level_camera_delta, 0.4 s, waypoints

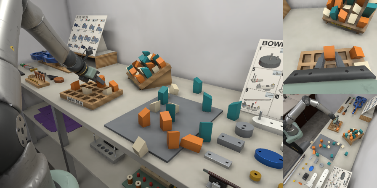R -228 346 948, 42 70 57, 81 0 -59, 31. Base. Camera 406, -2 41 91, 100 4 0

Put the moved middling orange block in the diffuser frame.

R500513500499501501490 B500500500
